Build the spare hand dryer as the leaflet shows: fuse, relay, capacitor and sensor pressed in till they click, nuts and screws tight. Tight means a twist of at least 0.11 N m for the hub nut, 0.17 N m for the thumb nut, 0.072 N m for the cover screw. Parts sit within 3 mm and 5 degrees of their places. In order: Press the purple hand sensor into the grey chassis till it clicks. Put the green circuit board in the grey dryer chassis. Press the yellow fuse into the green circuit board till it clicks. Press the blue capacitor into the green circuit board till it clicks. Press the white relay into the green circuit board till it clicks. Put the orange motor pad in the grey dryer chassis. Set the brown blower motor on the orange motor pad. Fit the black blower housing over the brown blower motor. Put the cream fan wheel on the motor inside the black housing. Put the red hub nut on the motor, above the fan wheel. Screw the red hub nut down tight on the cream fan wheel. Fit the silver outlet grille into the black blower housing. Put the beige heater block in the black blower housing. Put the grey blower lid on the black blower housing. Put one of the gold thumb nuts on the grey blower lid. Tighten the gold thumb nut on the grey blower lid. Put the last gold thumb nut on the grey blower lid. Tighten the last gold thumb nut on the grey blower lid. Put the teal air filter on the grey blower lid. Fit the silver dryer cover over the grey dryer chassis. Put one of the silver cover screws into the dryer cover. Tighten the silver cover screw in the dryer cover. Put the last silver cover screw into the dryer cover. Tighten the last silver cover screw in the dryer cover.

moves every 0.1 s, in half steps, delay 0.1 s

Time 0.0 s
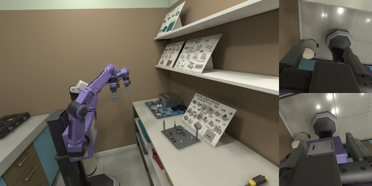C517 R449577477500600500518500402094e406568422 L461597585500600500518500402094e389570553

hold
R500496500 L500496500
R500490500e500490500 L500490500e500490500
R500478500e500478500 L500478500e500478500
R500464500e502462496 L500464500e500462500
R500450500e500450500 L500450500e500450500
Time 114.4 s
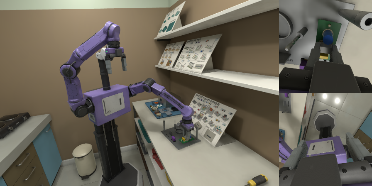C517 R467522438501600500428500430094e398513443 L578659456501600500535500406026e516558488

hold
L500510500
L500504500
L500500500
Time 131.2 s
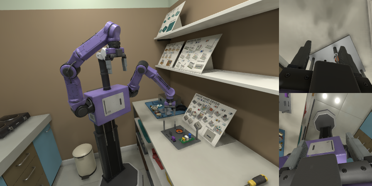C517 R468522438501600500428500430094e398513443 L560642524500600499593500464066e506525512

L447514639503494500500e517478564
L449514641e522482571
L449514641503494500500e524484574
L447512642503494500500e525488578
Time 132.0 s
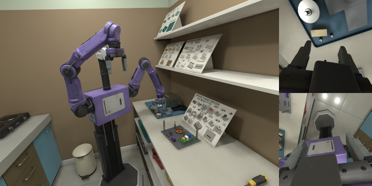C517 R468522438501600500428500430094e398513443 L543647569500600499595500469066e512520537

L462512601503496500500e518506559
L472508574e517510534
L484504546e514508512
Le508506501
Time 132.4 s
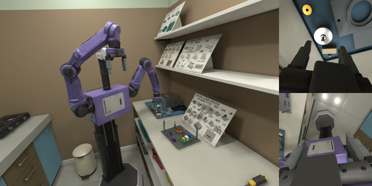C517 R468522438501600500428500430094e398513443 L539648580500600500596500471066e514521545

hold
hold
L501498502500498500500
hold
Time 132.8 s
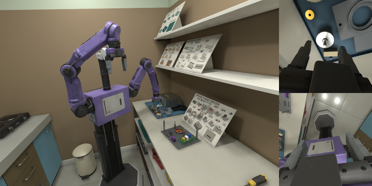C517 R468522438501600500428500430094e398513443 L539648581500600500596500471066e515522544

L500500500
L499502498
L499516498
L499530498
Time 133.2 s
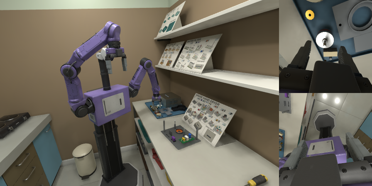C517 R468522438501600500428500430094e398513443 L539648581500600500596500471066e515522545

L497544500
L497552500
L497554500
L499554498
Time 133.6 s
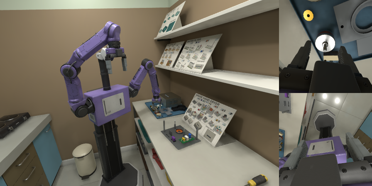C517 R468522438501600500428500430094e398513443 L539656581500600500596500471066e519525551

L500546500
L500538500
L500526500
hold
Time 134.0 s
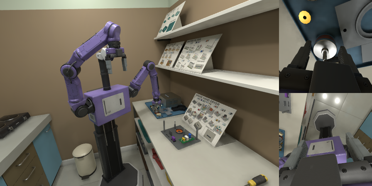C517 R468522438501600500428500430094e398513443 L539662581500600500596500472066e523529556

hold
L499500498500500500460
L500500500500500500460
L500500500500500500460
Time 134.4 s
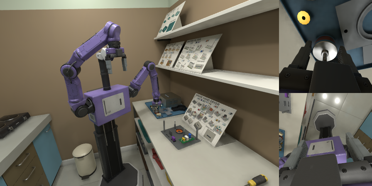C517 R468522438501600500428500430094e398513443 L539663581500600500596500471054e523529557

L500500500500500500490
L500500500500500500490
L500500500500500500490
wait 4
L500482500
L500468500
L500456500
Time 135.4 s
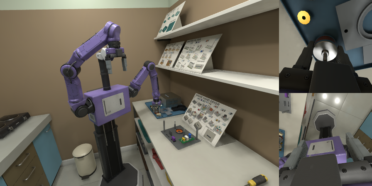C517 R468522438500600500428500430094e398513443 L539662581500600500596500471054e522528556

L499458498
L499466498
hold
hold
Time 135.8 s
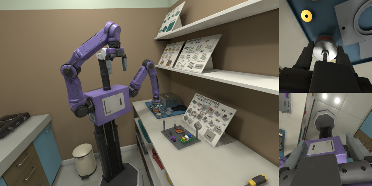C517 R468522438501600500428500430094e398513443 L539657581500600500596500471054e519525551

hold
hold
hold
hold
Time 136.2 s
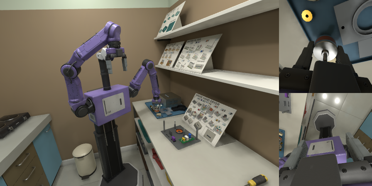C517 R468522438500600500428500430094e398513443 L539656581500600500596500471054e519525551

hold
hold
L498496501
hold
hold
